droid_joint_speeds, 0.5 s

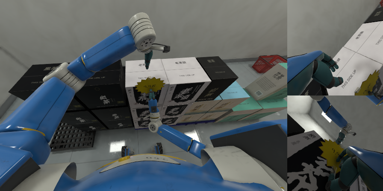R joints 3 22 -51 90 -124 -70 129, 504 -81 839, 100 1 2, -2 0 100, 28, tips 16 17 106, 16 77 108, 6 44 74. L joints 72 24 -47 103 43 -101 64, 554 -65 1023, 0 -1 -100, -99 17 -1, 29, tips 15 -25 124, 21 -69 126, 5 -69 125. Torso joints 567. Base. Head -5 55. Camera 124 -7 1347, 57 -5 -82, -9 -100 0

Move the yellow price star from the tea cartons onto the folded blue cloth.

[0.00, 0.00, 0.00, -0.01, 0.00, 0.00, 0.00, 0.71, 0.000, 0.000, 0.000, 0.000, 0.000, 0.000, 0.000, 0.000, 0.000, 0.15, 0.03, -0.37, 0.24, 0.11, -0.15, 0.75, 0.70, 0.000, 0.000, 0.000, 0.000, 0.000, 0.000, 0.000, 0.000, 0.000, 0.001, 0.000, 0.000, 0.000, 0.00, 0.00]
